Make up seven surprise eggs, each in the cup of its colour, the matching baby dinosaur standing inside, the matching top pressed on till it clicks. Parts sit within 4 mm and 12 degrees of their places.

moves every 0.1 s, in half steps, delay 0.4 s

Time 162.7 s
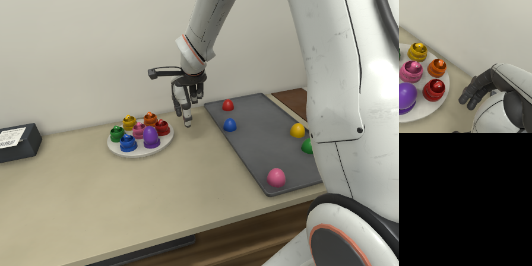C533 R480609443500600500474500597055t521528677i533605679m509604678r486557593l469556583e520483333

R603504526500494498500
R595512522500494498500
R574520518500494500500
R541512510
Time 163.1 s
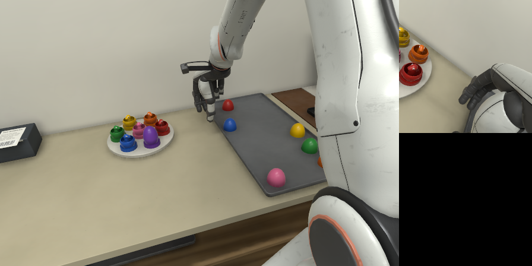C533 R499609450500600499470500595055t521528677i533605679m509604678r486557594l469555584e527484336

R516504501
hold
hold
hold
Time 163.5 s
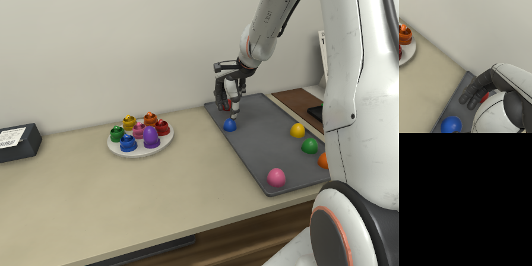C533 R517612455500600499465501594055t521528677i533605679m509605678r486557594l470555585e535487341

hold
hold
R498498498
hold
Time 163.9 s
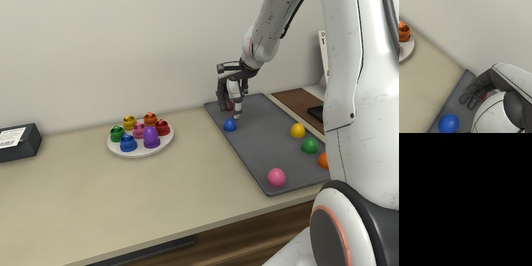C533 R518612455500600499465501594055t521528677i533605679m509605678r486557594l470555585e535488342

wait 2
R501518496
R503538496
R502548498
R500544500
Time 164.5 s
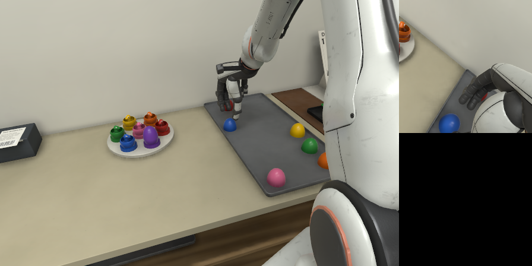C533 R518612455500600499465501594055t521528677i533605679m509605678r486557594l470555585e535487342

R500534500
R500522500
R500508498
hold
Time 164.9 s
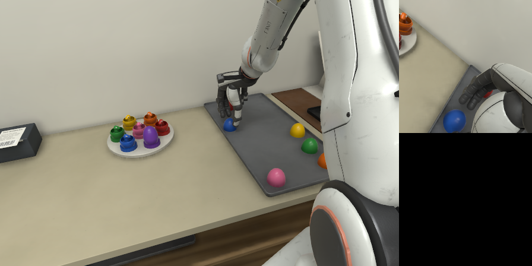C533 R518620455500600499465501594055t521528677i533605679m509605678r486557594l470555585e535490345

hold
hold
Rt500503500i500495500m500497500
Rt500505500i500493500m500495500
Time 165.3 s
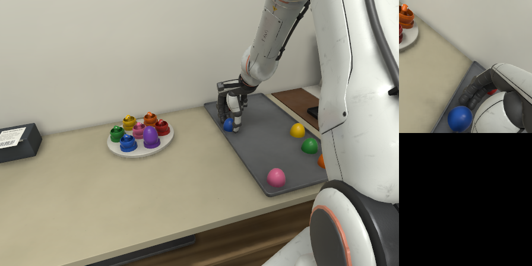C533 R518625455500600499465501594055t521528677i533605679m509605678r486557594l470555585e535493348

R500498498t500505500i500493500m500495500
Rt500504500i500493499m500495500
Rt500504500i500493499m500495500
Rt500499500i500497500m500495500
Ri500499500m500495500
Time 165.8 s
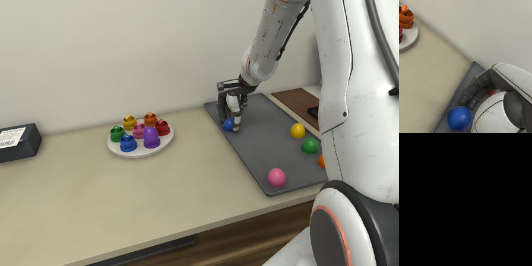C533 R518625455500600499465501594049t521531677i533601679m509602678r486557594l470555585e535493348

Rm500495500
Rm500495500
Rt501504499i500498499m500499499
Rt501509498i500496499m500498498r500500498l500501498
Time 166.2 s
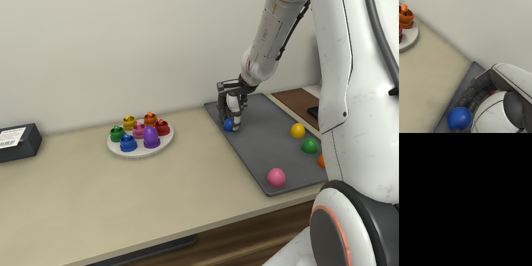C533 R518625455500600499465501594041t521533677i534595678m509595678r486557594l470555585e535493348

R498490498t501513498i499495499m500497498r500500496l501500496
R498476498500498500500t500510498i499495499r500500496l501501496
R499454496500494500500t500509499r500500496l501501496
R495438493500490500500t500508499r500500496l501501496
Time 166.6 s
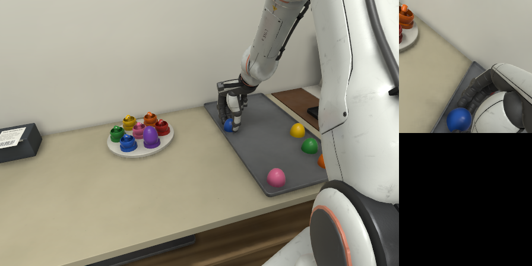C533 R518625455500600499465501594040t521532677i534594678m509591678r486557594l470555585e535493348

R479420492500484500500t500509499m500496499r500501496
R467418490500480500500t500511498i499494499m500495499r500501496l500501497
R475444491500486500500t501512497m500494498r500501496l500501497
R491480494i499493499r500501496l500501497
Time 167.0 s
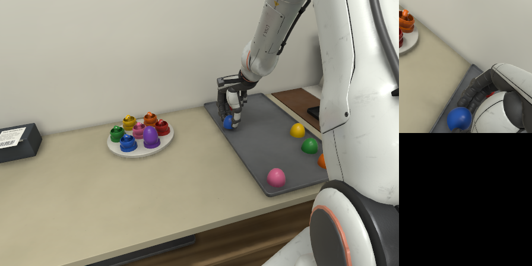C533 R517620455500600499464501593037t521534676i534594678m509592678r486557589l470556580e535491345

Ri499493498r499501497l500501497
Rt500508499i500495499m500496499r499501497
R496496497500498500500r499502498l500501499
R473482491500492502500
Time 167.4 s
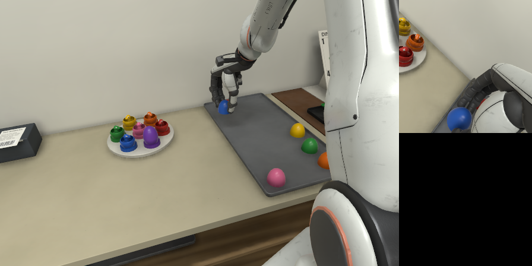C533 R513605454501600501453500588037t521534677i533594678m509592678r486558584l470558575e535485339

R445470481500484502500r500502499
R419472474502478500500
R404484469502476502500
R398492468500476502500
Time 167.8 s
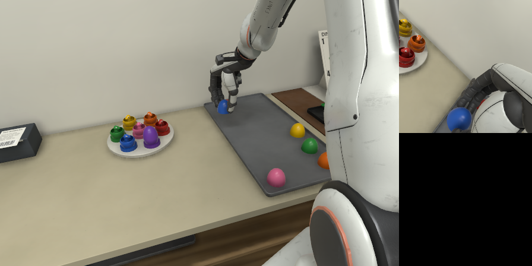C533 R512605454500600500452500588037t521534677i534593678m509592678r486559580l469559573e535485339

R398496468500476502500t501511498i499495498m500495498
R399498466499476504500t502512498i499494498
R401496467501476504500t502513497
R400496469501476504500m500495498
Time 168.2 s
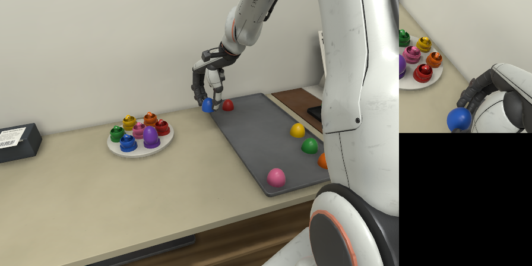C533 R496600449499600501440499580037t521534677i534593678m509592678r486561579l469559572e530484336

R398498470499474504500
R398500470499474504500t501512498
R396502470499476504500
R400502471501476504500
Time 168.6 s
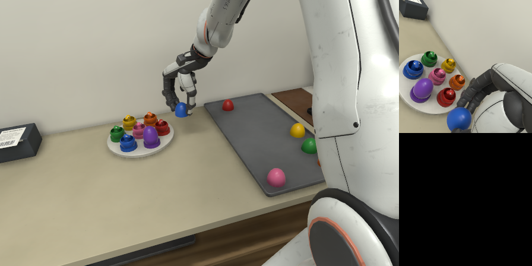C533 R473600442499600501426499567037t521534677i534593678m509591678r486561579l469559572e524484336

R403508473501476504500
R413524477499476504500
R426542482499478504500
R459552490501488504500
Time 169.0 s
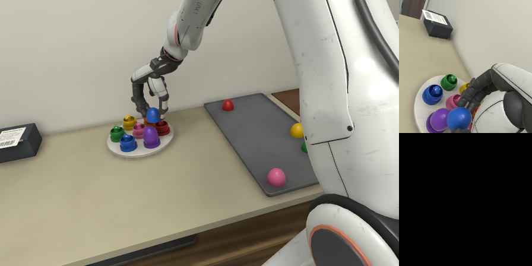C533 R450600435498600500415498552037t521534676i534593678m509592678r486561579l469559572e516487337

R489550496501496504500
R504528501
R504508501
Rt501511498
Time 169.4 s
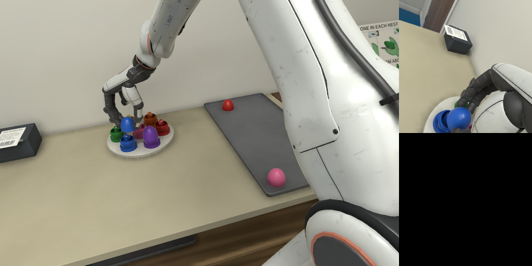C533 R431605430497600499407497535037t521534677i534593678m509592678r486561579l469559572e508494342

Rt500508499i499495499m500496499
hold
Rm500497499
Rt501509498
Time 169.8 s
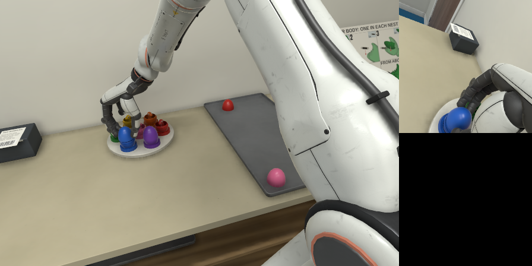C533 R429612430495600500406496534037t521534677i534593678m509592678r486561579l469559572e506497344

R504498501
hold
hold
hold
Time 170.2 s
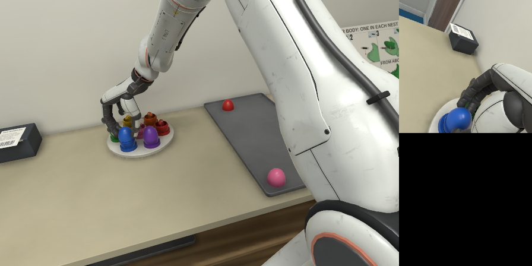C533 R429612430495600500406495534037t521534677i534593678m509592678r486561579l469559572e506497344

R500500498500500502500
R501504496
hold
R500502498
R502502498
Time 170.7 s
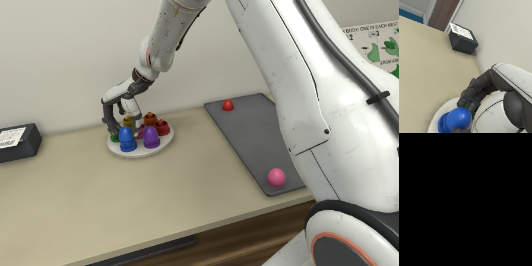C533 R429612430495600500406495534037t521534677i534593678m509592678r486561579l469559572e506497344

R504502501
hold
R500502500498500500500
R498506498
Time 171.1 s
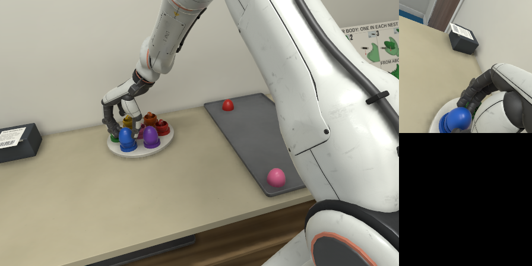C533 R429613430494600499406495534037t521534677i534593678m509592678r486561579l469559572e506497345

R501510496
R501510496
R503510496
R503510496
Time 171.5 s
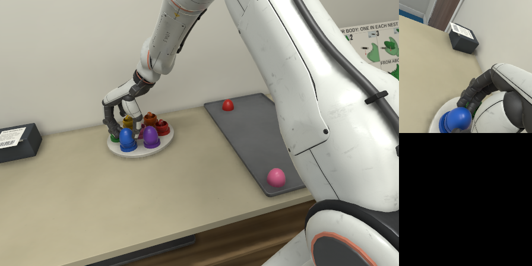C533 R429614430494600499406495534037t521534677i534593678m509592678r486561579l469559572e506498345

R501508496t501511498i499494498m500495498
R500494498t501512498i499493498m500494498
R502482498
R502480498
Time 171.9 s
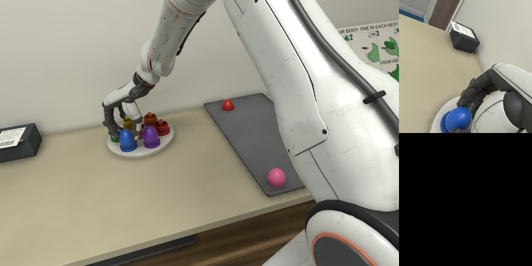C533 R429616430495600499406495534037t521534676i534593678m509592678r486561579l469559572e506499346

R502484498t501508499i499495499m500497499
R502492498
hold
hold
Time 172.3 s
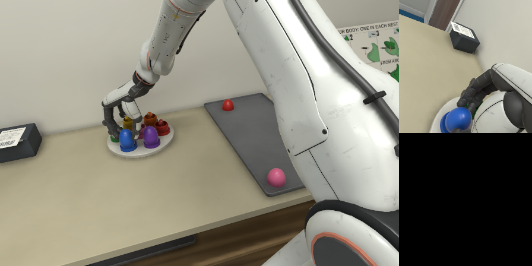C533 R429614430495600499406496534037t521534676i534593678m509592678r486561579l469559572e506498345

hold
R500508500
R500516500
hold
